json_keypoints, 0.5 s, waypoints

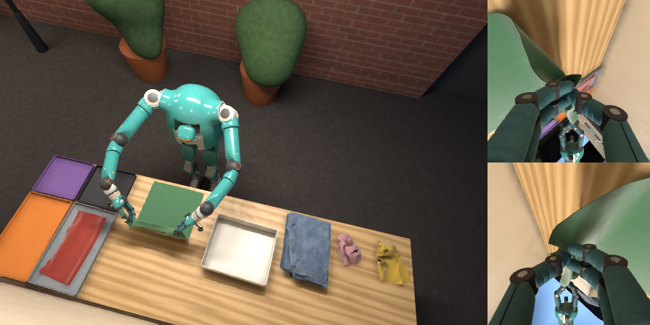R 714 -141 988, 49 62 -62, -75 -6 -66, 0, tips 0 -5 145, 12 6 145, -12 3 146. L 716 131 986, 48 -62 -62, 75 -7 66, 0, tips 0 5 144, 12 -1 145, -12 -3 147. Base. Camera 1027 499 2483, -48 -6 -87, -23 97 5
{"right": {"points": [655.5, -215.2, 1062.5, 721.6, -140.6, 995.0, 706.5, -141.8, 981.8], "thumb": [0.0, -5.3, 144.5], "index": [11.5, 6.2, 145.4], "middle": [-11.5, 3.5, 146.0]}, "left": {"points": [657.6, 205.3, 1060.2, 723.3, 130.7, 992.2, 708.3, 132.1, 979.1], "thumb": [0.0, 5.2, 144.5], "index": [11.5, -1.3, 145.4], "middle": [-11.5, -3.3, 147.3]}, "base": [0.0, 0.0, 0.000]}

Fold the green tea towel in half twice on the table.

{"right": {"points": [632.3, -215.3, 1060.8, 698.2, -140.4, 993.3, 683.3, -142.1, 980.0], "thumb": [0.0, 18.8, 129.1], "index": [11.5, -12.5, 136.2], "middle": [-11.5, -15.5, 135.3]}, "left": {"points": [633.2, 206.6, 1060.6, 698.6, 131.6, 992.7, 683.8, 133.3, 979.4], "thumb": [0.0, -18.9, 129.7], "index": [11.5, 16.2, 135.3], "middle": [-11.5, 18.1, 135.1]}}
